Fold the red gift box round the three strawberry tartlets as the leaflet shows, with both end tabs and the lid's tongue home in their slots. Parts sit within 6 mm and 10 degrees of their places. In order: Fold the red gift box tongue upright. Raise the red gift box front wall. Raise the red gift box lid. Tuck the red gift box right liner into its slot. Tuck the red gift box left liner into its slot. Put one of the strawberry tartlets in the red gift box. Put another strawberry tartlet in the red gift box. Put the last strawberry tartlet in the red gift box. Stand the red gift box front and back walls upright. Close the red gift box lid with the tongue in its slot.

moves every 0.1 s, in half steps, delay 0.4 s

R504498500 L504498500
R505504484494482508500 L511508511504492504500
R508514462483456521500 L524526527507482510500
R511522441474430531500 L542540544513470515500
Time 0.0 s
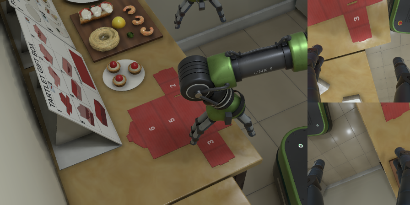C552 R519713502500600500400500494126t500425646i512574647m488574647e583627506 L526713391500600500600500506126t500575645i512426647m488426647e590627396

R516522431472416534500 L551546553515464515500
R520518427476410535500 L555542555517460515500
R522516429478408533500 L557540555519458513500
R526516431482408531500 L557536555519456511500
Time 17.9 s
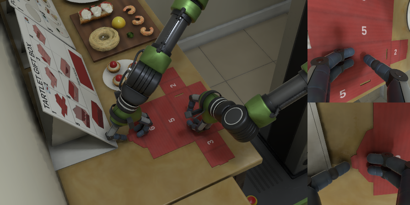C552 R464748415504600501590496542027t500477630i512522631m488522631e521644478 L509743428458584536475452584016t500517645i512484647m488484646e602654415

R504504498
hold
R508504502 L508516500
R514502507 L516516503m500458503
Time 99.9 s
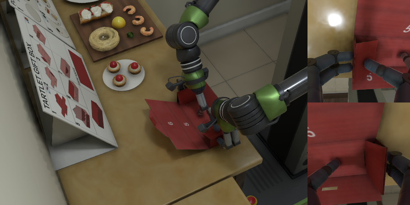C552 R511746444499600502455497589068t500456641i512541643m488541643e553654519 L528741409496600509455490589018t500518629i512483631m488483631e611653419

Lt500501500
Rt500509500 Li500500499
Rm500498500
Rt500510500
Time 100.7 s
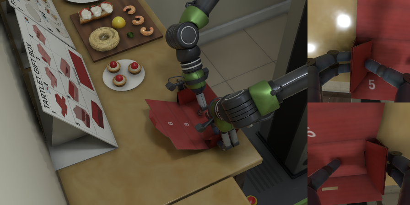C552 R511746443499600502455497589067t500457641i512542643m488542643e553654519 L528745409500600500455500589019t500519629i512482630m488483631e610653417

Rt500506501m500498500
Li500501500
Rt500504501 Lt500499500m500501499
hold
Rt500503501 Lt500499501i500501500
Rt500502501
hold
Rt500501501
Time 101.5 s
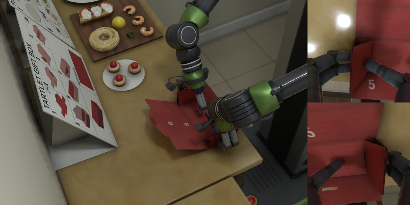C552 R510746444498600502455497589063t500461641i512541643m488541643e553654519 L528745409500600500455500589019t500519629i512482630m488482631e610653417

Rt500500501 Lt500498499
L500500500t500496498i500503499m500502499
Rt500499501 L502500496t500493496i500505498m500504498
Lt500493496i500506498m500506498
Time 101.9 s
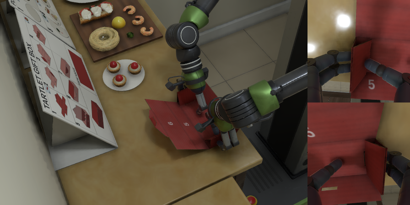C552 R510746444498600502455497589063t500461642i512541643m488541643e553654519 L528745409500600500455500589018t500518630i512483631m488483630e610653417

Rt500499501i500501500 Li500505498
Rt500498501 Lt500497499i500505498m500505498
Lt500497500i500505498m500505498
L500498498
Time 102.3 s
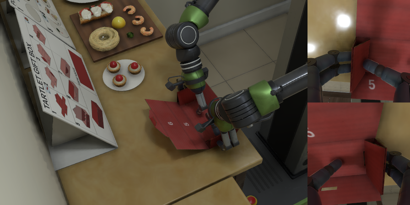C552 R510746444498600502455497589063t500460641i512541643m488540643e553654519 L528745409500600500455500589013t500514628i512484630m488484630e610653417

Rt500497501m500499500
Rm500501500 L500500502t500497499i500505498m500505498
Rt500497501 L498500504t500496499
Rt500496501 L496500506
L496498508i500506497
hold
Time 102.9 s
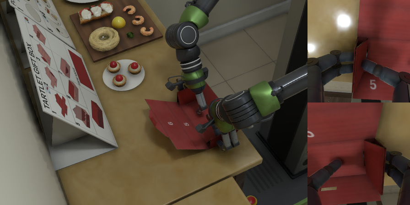C552 R510746444498600502455497589064t500460641i512541643m488540643e553654519 L529745408500600500455500589008t500512628i512487630m488487630e610653417

Rt500495502
Lt500499499i500506497
Rt500494502 Lt500499500
hold
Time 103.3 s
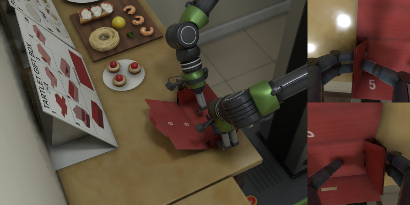C552 R510746444498600503455497589064t500460641i512541643m488541643e553654519 L528745409500600500455500589008t500511628i512486630m488486630e610653417

Rt500493502
L496500506500498500500
Rt500492501 L496498508t500499500i500505497
Rt500492501
Lm500505498
Rt500491501 Li500506497
Lt500501500
Rt500491501 Lm500506497
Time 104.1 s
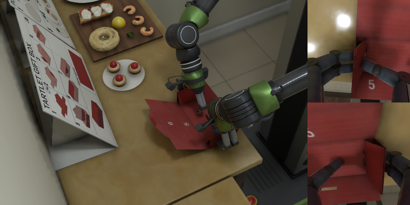C552 R510746444498600503455497589064t500460642i512541643m488541643e553654519 L528745409500600500455500589008t500511629i512486630m488486630e610653417

hold
Rt500490501 Lt500497498i500505498m500505498
Lt500500499i500502499m500502499
Lt500507500i500497500m500497500
Rt500490501 Lt500512501i500493500m500493500
Rt500490501 Lt500512502i500493500m500493500
Lt500507501
hold
